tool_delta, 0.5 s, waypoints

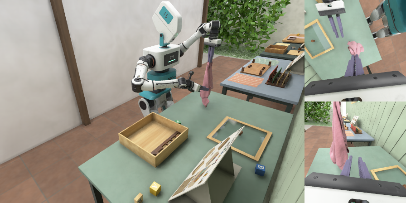R 399 582 1245, 81 39 44, 48 0 -88, 24. L 445 402 1378, 0 100 0, -51 0 86, 3. Base. Camera 801, -1 48 88, 100 3 0

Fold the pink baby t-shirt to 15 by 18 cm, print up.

R463522515500502500500 L483490540500500504498 B500500500
